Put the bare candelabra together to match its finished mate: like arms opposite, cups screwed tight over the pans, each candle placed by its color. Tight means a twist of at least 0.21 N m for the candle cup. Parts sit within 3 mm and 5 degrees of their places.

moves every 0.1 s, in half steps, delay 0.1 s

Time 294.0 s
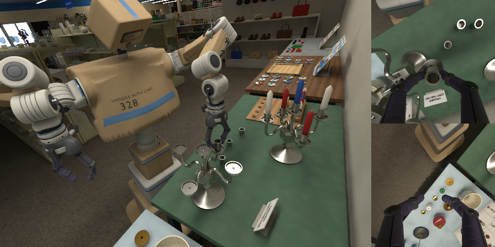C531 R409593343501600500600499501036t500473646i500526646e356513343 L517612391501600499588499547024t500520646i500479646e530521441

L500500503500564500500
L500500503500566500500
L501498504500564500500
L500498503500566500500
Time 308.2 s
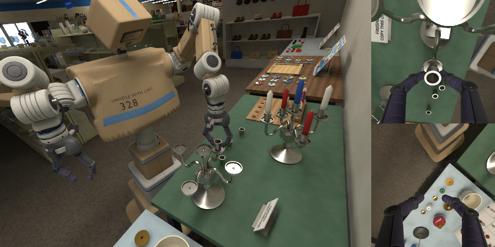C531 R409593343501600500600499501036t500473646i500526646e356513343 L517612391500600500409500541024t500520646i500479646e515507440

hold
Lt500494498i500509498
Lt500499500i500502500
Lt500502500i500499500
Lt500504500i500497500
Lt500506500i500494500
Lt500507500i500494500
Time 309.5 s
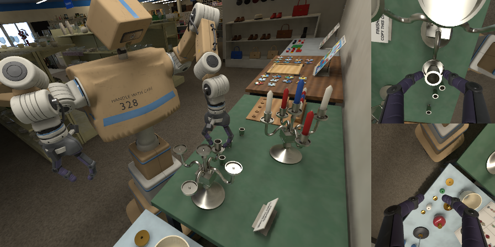C531 R409593343501600500600499501036t500473646i500526646e356513343 L517612391501600500409501541039t500528646i500472646e515507440

L498496504500488500500
L498496504500476500500e520512501
L497496503500462500500e531522502
L500498503500446500500e538528501
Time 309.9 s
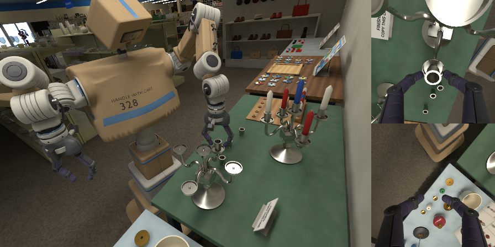C531 R409593343501600500600499501036t500473646i500526646e356513343 L517612391501600500406501534039t500528646i500472646e516508440

L500498503500422500500e547542501
L500498503500400500500e548550500
L500498506500388500500e536542498
L500498503499388499500
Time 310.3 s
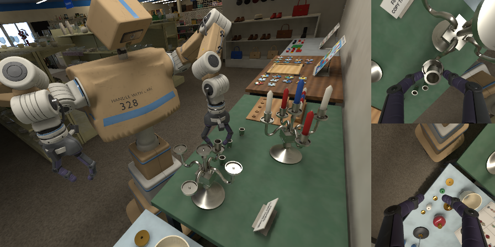C531 R409593343501600500600499501036t500473646i500526646e356513343 L517612391500600500402500480039t500528646i500472646e526516441

L500498503499384499500
L500498503500386500500
L500498503500386500500
L500498503500388500500e504516496
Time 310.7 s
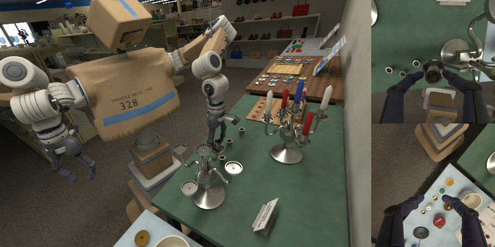C531 R409593343501600500600499501036t500473646i500526646e356513342 L517612391500600500447500415039t500528646i500472646e530521441

L500498503500384500500e504512496
L498498504500386500500e506516497
L498498504500386500500e503512497
L501498504500388500500e500508497
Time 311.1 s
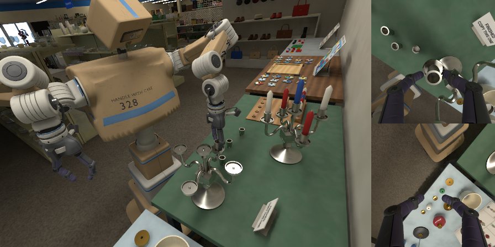C531 R409593343501600500600499501036t500473646i500526646e356513342 L517612391500600500525500403039t500528646i500472646e531524440

L500496503499408499500e500504497
L500498503499434499500e500502497
L500500503500464500500e499500499
L500498503
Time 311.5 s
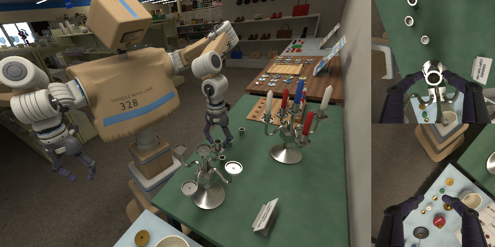C531 R409593343501600500600499501036t500473646i500526646e356513342 L517612391501600500581499442039t500528646i500472646e532524440

L500498503500498500500
Lt500495500i500504500
hold
Lt500495500i500504500
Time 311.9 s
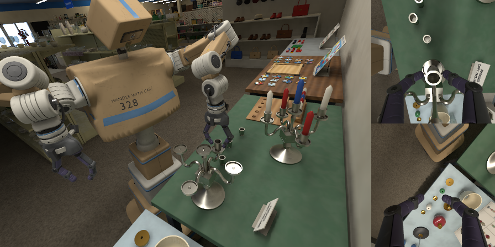C531 R409593343501600500600499501036t500473646i500526646e356513343 L517612391501600500583499444038t500527646i500473646e532524440

Lt500495500i500504500
Lt500495500i500504500
Lt500501500i500504500
Lt500497499i500504499
